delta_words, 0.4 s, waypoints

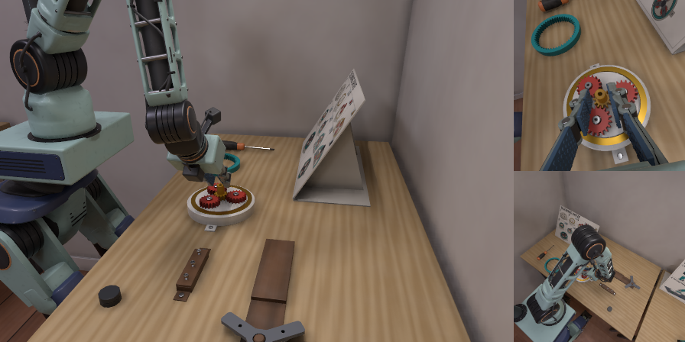R -95 378 780, 16 71 69, 97 0 -23, 27. Base. Camera 466, 0 42 91, 100 1 0

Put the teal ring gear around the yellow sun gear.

R right 2 up 21 away 10 tipnear 4 ccw 4 open 2 B500500500
